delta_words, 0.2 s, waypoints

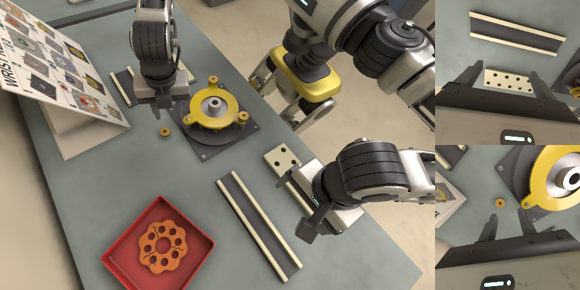R -89 457 320, 1 100 0, 98 -1 18, 43. L 206 434 87, 0 100 0, -55 0 83, 99. Base. Camera 566, 7 89 45, 100 -8 0

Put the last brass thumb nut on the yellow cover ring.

R left 21 down 54 near 3 ccw 32 L right 0 tipaway 0 B500500500
